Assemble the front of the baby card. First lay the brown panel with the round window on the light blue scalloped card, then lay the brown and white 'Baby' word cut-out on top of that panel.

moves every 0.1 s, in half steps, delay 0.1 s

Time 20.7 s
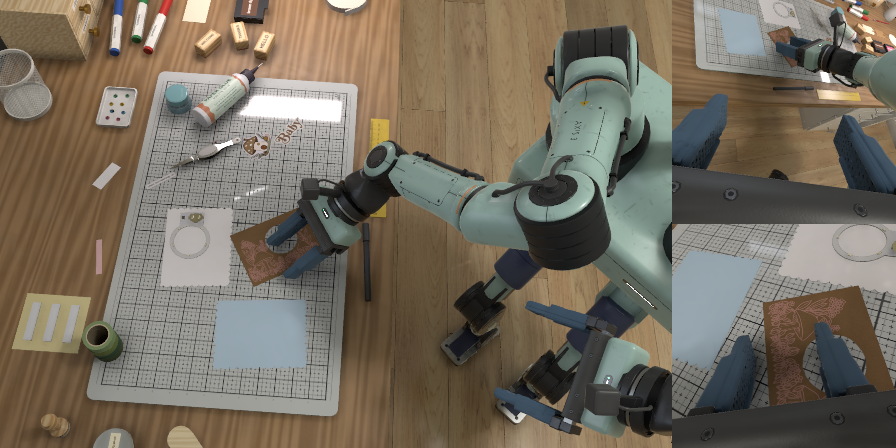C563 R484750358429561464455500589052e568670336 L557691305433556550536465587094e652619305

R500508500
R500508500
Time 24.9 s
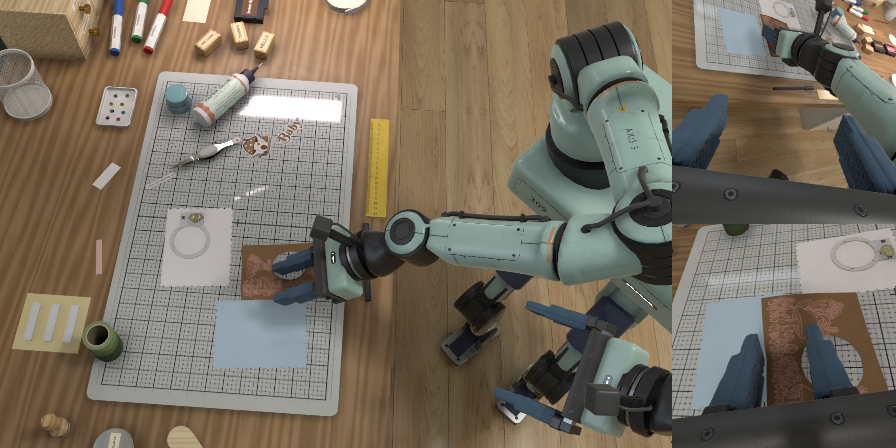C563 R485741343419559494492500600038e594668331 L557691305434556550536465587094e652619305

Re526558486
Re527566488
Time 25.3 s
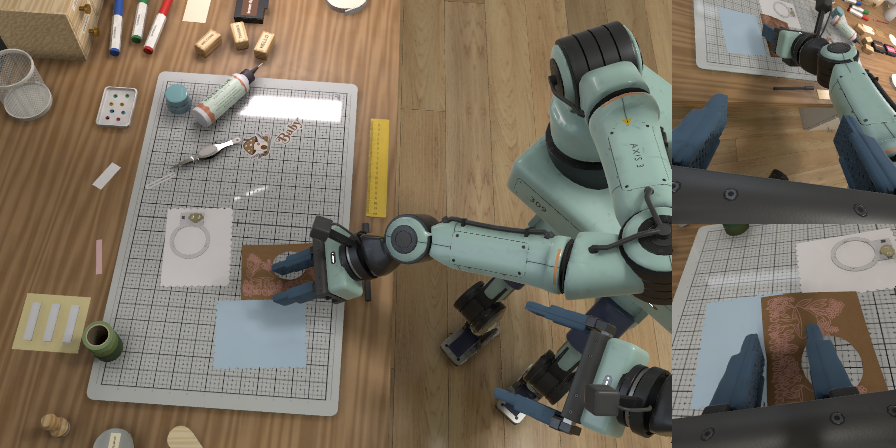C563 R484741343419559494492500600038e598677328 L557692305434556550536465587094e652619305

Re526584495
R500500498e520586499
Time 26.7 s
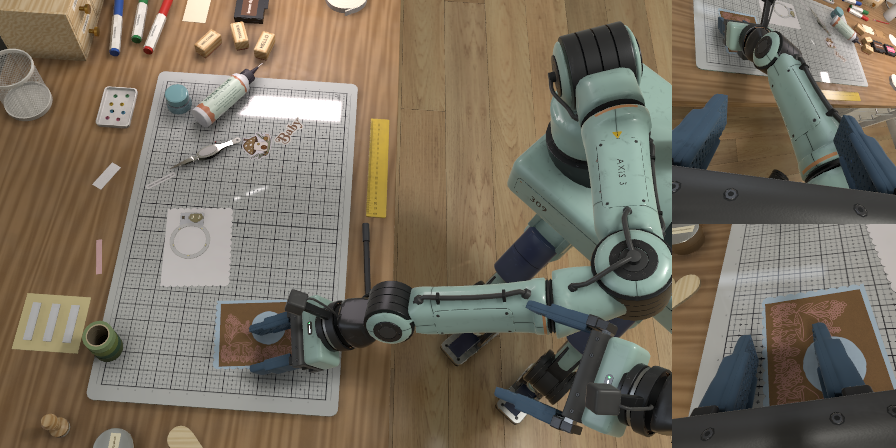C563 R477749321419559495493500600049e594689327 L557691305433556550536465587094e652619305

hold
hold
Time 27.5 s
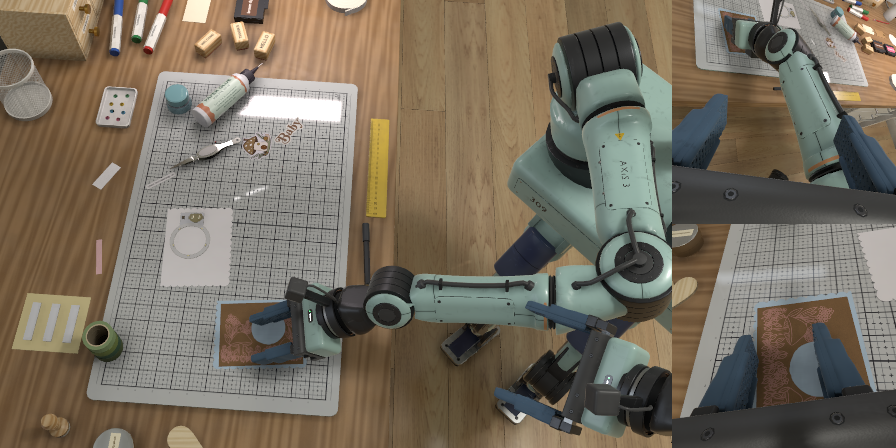C563 R477747326420559492489499599049e596690327 L557691305433556550536465587094e652619306

R511466612500466500500e474528501
R512474623500464500500e442502504
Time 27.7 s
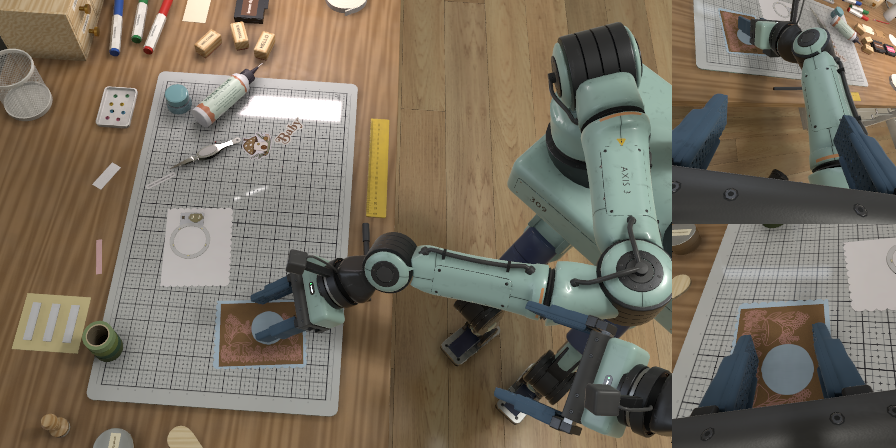C563 R478744331421560486483500598049e597695327 L557691305434556550536465587094e652619306

R511480630500466502500e416488507
R511486632500466500500e391496516
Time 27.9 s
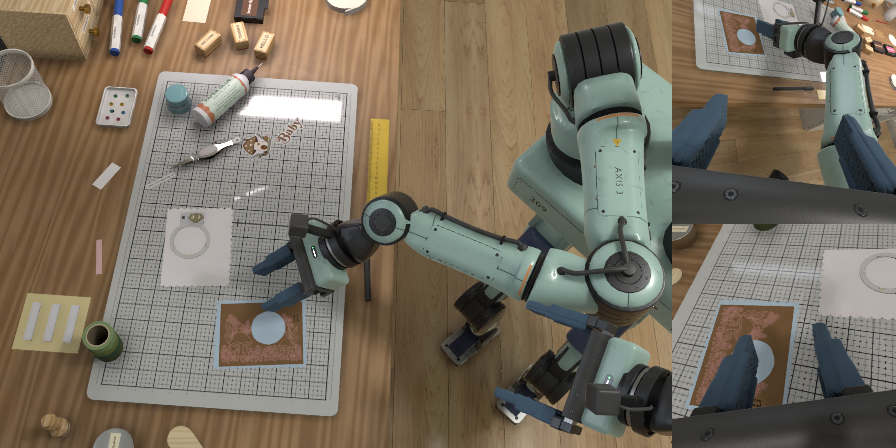C563 R479741345424560476470500595049e593696328 L557691305433556550536465587094e652619305

R513488633500466500497e374508526
R515494633500466500500
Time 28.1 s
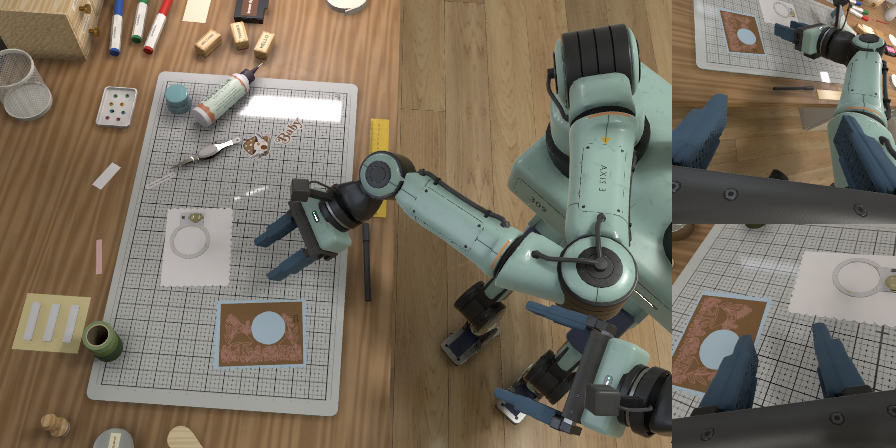C563 R480740353425560471463500593049e585695328 L557692305433556550536465587094e652619305

R516498635500466498500e338488559
R516500635500466498500e327460581
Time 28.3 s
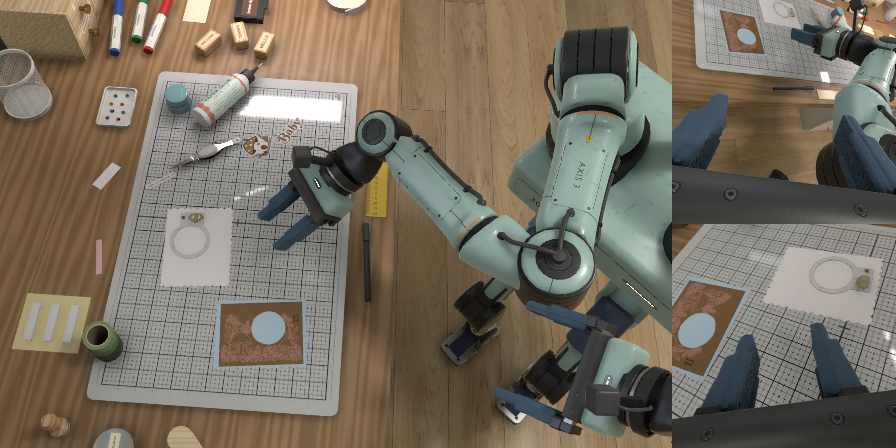C563 R481739368430560462452499588046e573697331 L557692305433556550536465587094e652619305

R516504635500466498500e324440608
R516506635500466498500e334442631
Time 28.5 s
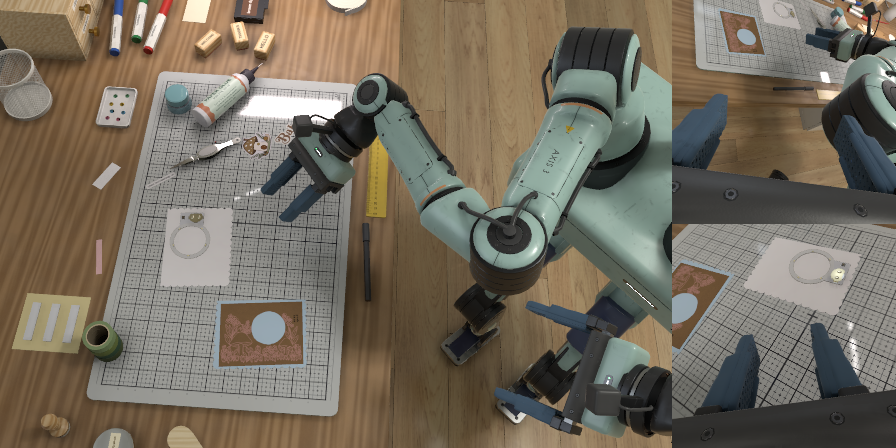C563 R483739379434560455443499582046e559694337 L557691305433556550536465587094e652619305

R514508635500466498500e350448651
R514510635500466498500e370456664
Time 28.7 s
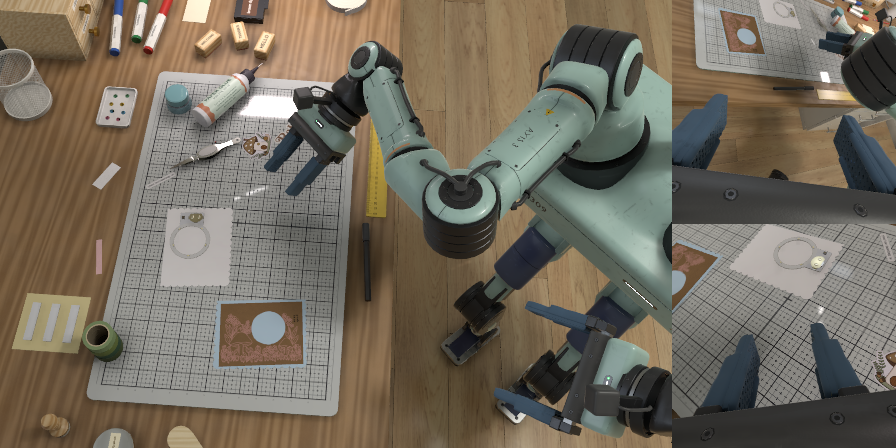C563 R484740391439561449435499576046e544689348 L557692305433556550536465587094e652619305

R513516633500466498500e393466669
R512518620500466498500e418476662
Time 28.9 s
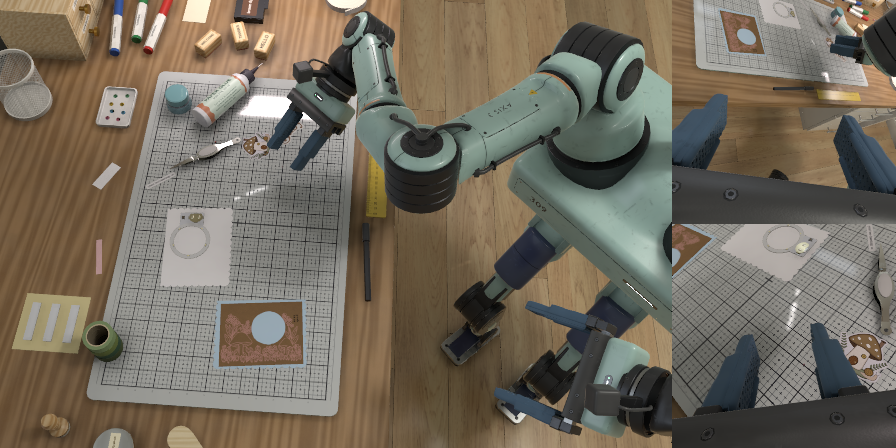C563 R485741403445561443428500570046e532685361 L557692305433556550536465587094e652619305

R509522604502468498500e442484645
R506524578502472500500e462490614
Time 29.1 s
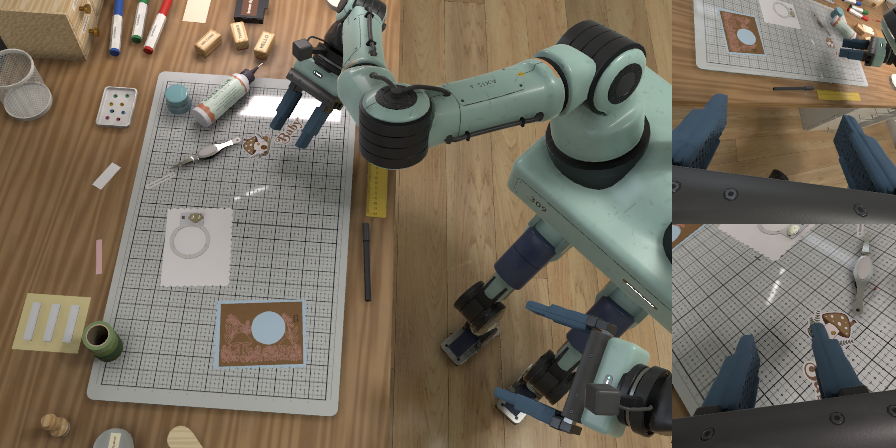C563 R486743413451561437421500562046e524683376 L557691305433556550536465587094e652619306

R503524556502478500500e477492586
R502516530e488496550
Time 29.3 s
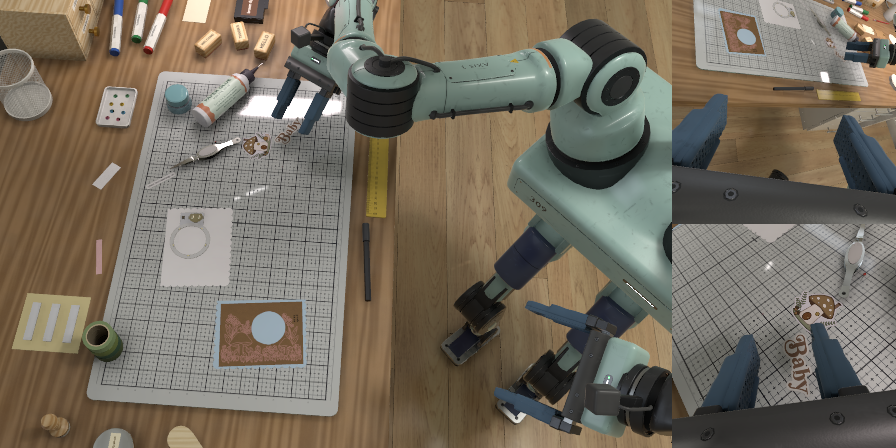C563 R487744418455561435418500557046e520682387 L557691305433556550536465587094e652619305

Re497498523
hold
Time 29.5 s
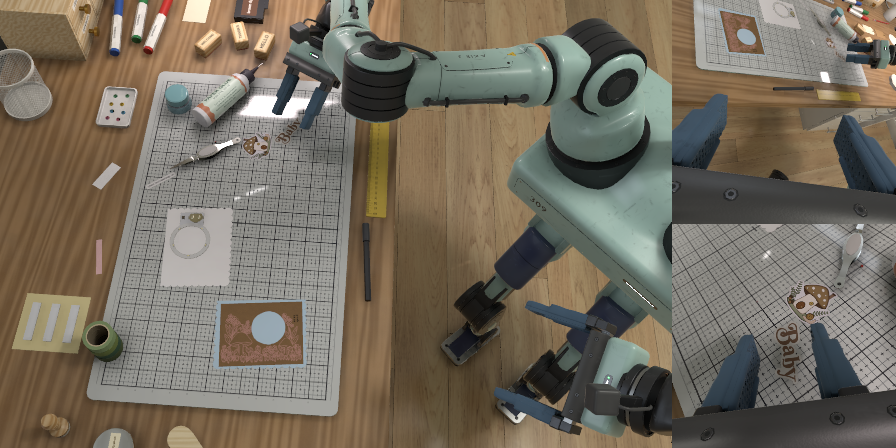C563 R487746422459561432415500552046e519681393 L557691305433556550536465587094e652619305

R500502500500500500500
R500500500
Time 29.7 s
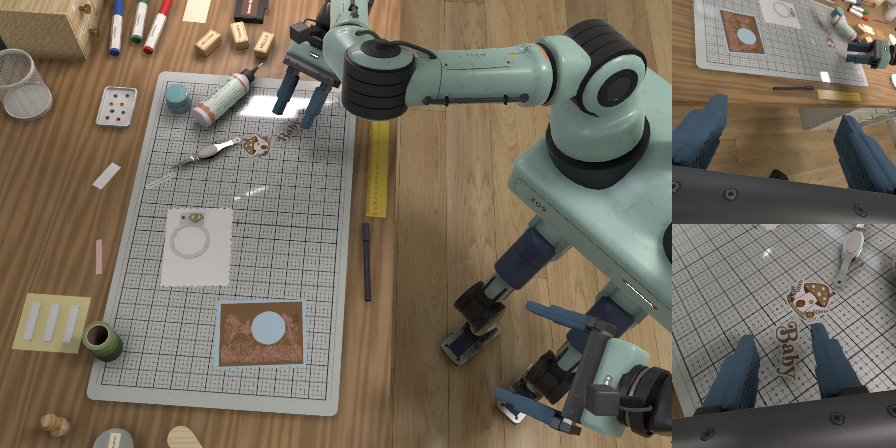C563 R487747422459561432414500552046e519681393 L557692305434556550536465587094e652619305

R498502500500500500497
R498504498
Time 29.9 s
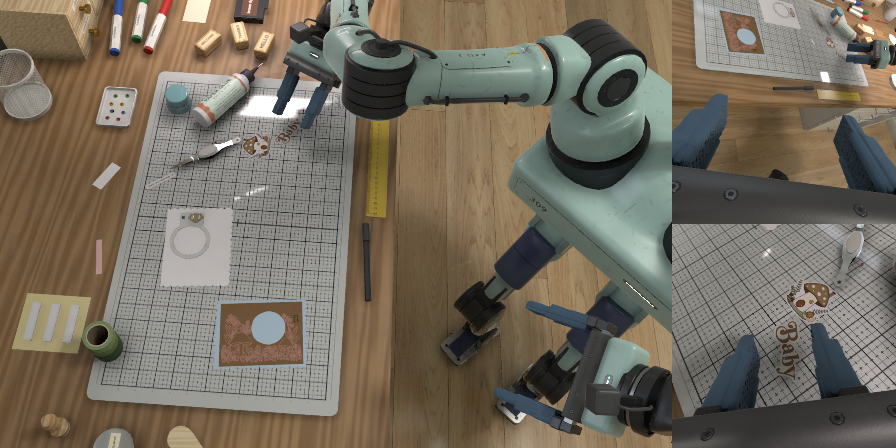C563 R487747422459561432414500552046e519681394 L557691305434556550536465587094e652619306

R497508496500498500497e500490502
R497510496e499486508
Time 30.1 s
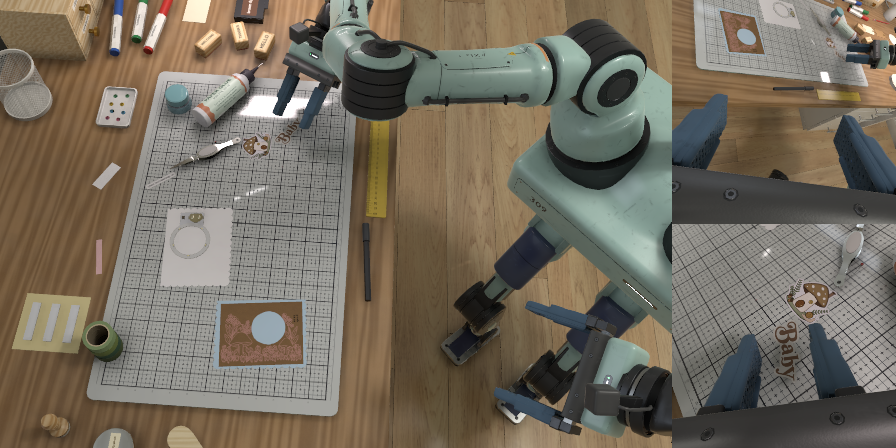C563 R487747422459561432414500552043e519681394 L557691305433556550536465587094e652619306

R497512496500498500497e499484510
R497512496e501486508
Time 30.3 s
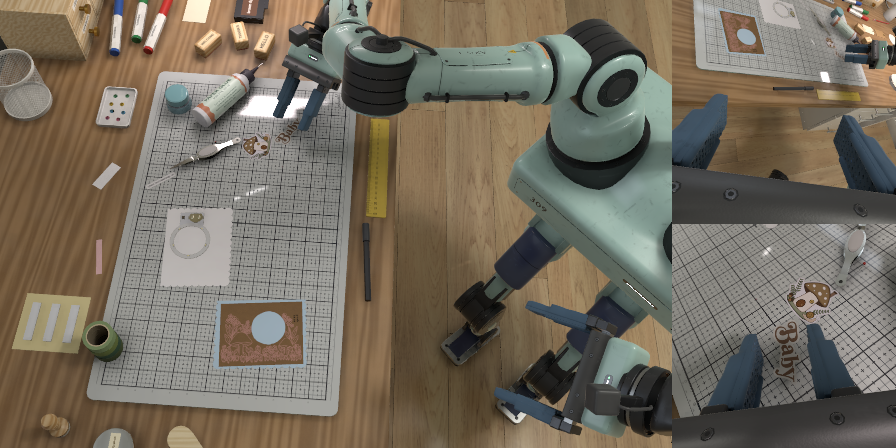C563 R486748422460561432414500551040e519680394 L557691305433556550536465587094e652619305

R497512496e501486508
R500510498e501486510
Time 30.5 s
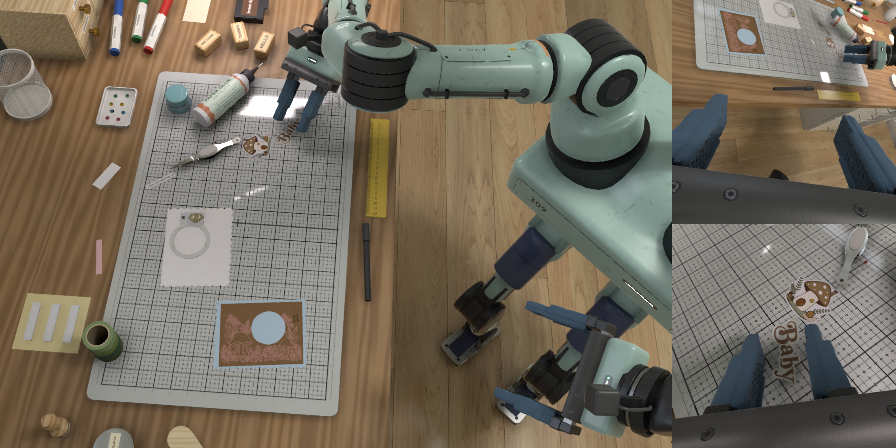C563 R486749421460561432414500551037e519679395 L557691305433556550536465587094e652619305

R500508498e499486510
R500508500e499486510
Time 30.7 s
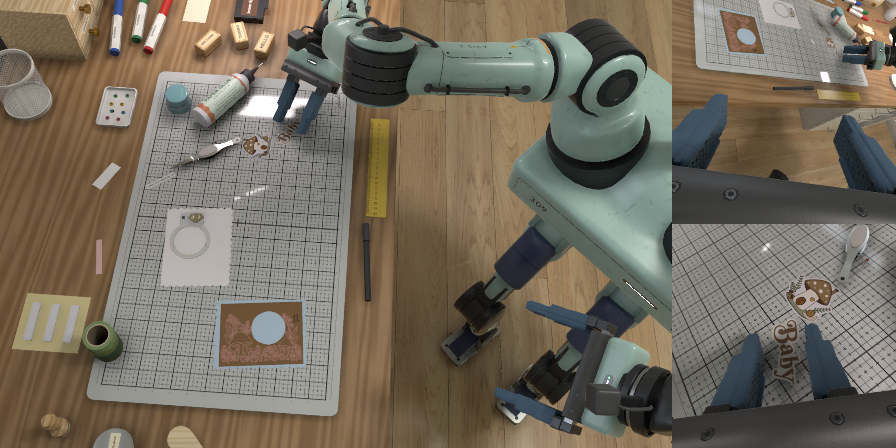C563 R486750421460561432414500551037e519678396 L557691305433556550536465587094e652619305

R500510500e502486512
R500510500e502488512
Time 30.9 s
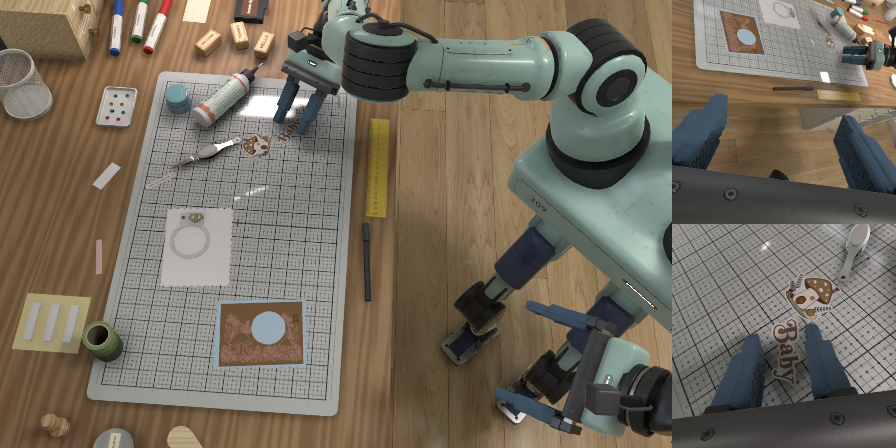C563 R486750421460561432414500551037e519677397 L557691305433556550536465587094e652619305

R500508500e502488512
R500500500e499502496
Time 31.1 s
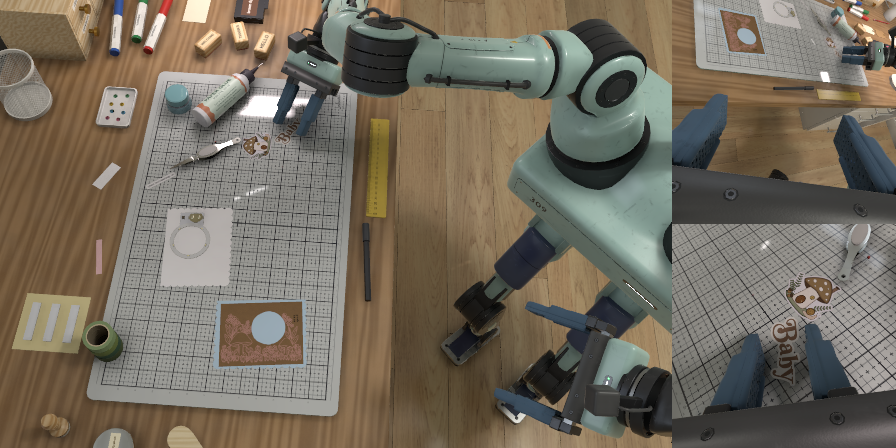C563 R486751421460561432414500551037e519676398 L557692305434556550536465587094e652619305

hold
hold
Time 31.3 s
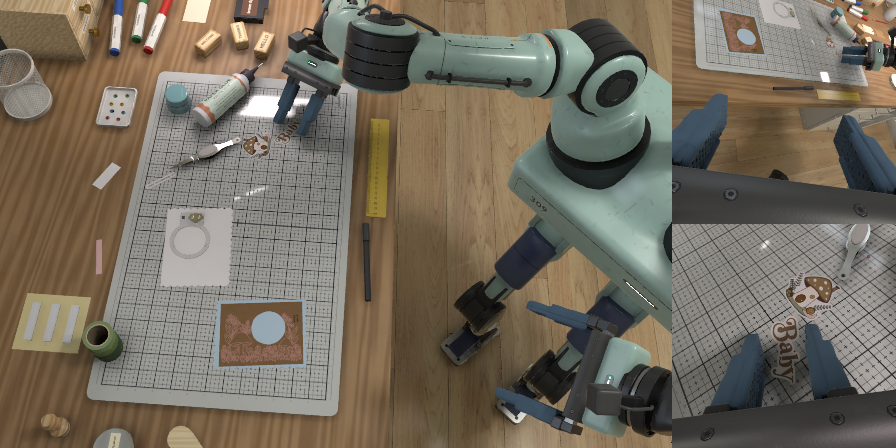C563 R486751421460561432414500551037e519675399 L557691305433556550536465587094e652619305

hold
hold
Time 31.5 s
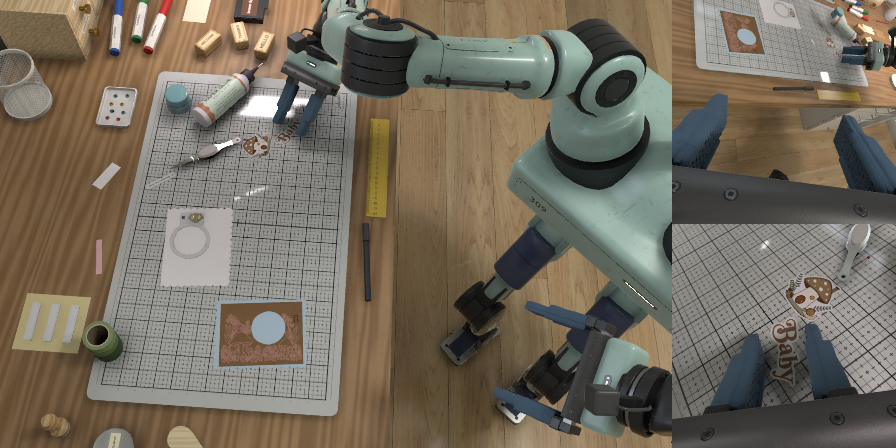C563 R486751421460561432414500551037e519676398 L557691305433556550536465587094e652619305

hold
R500500500500500500497
hold
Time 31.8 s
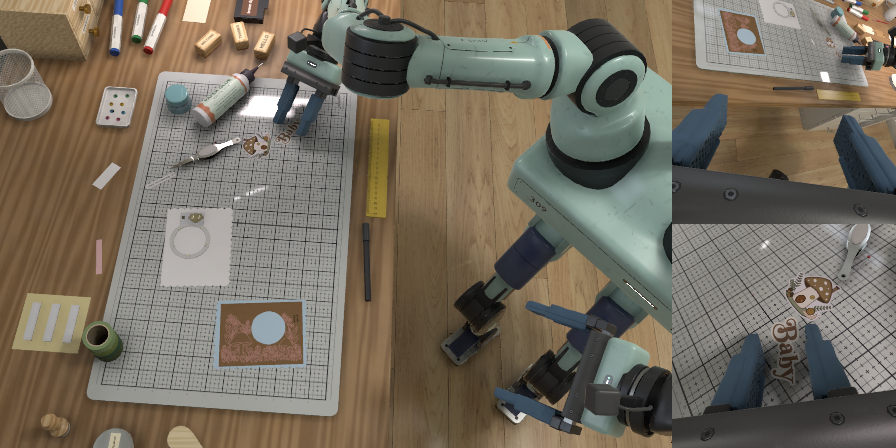C563 R486751421460561432414500551037e519676398 L557691305434556550536465587094e652619305

hold
hold
hold
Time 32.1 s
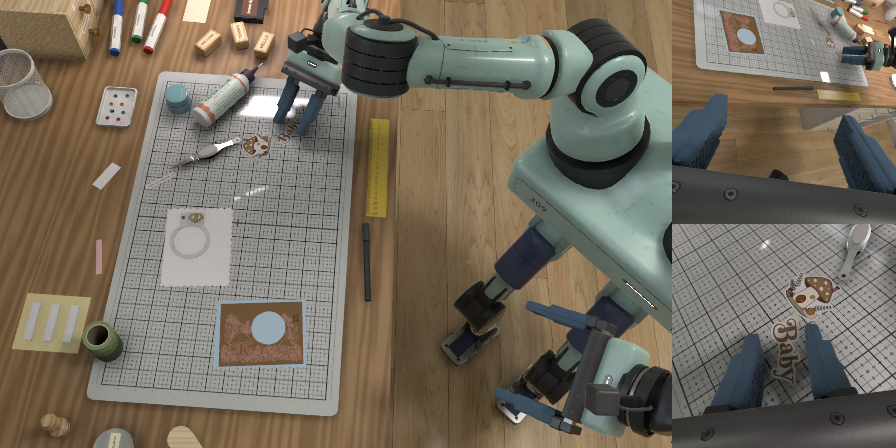C563 R486751421460561432414500551037e519676398 L557691305433556550536465587094e652619305

R500500500502500500497
hold
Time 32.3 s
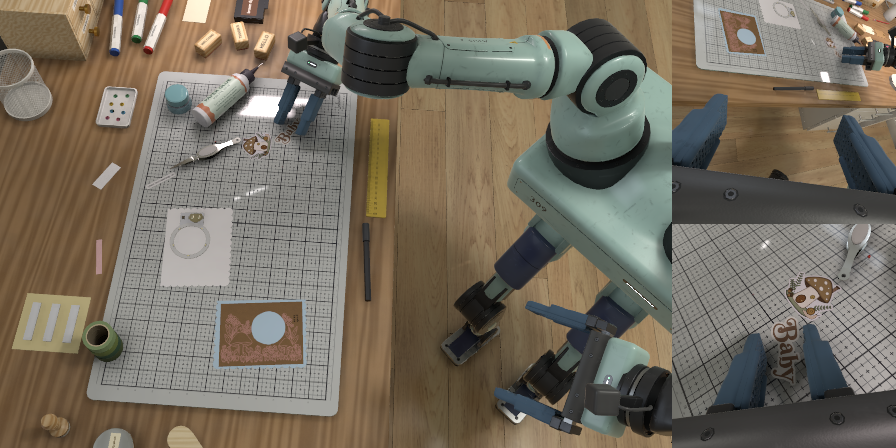C563 R486751421460561432414500551034e519676398 L557691305433556550536465587094e652619305

R500500500500498500497
hold
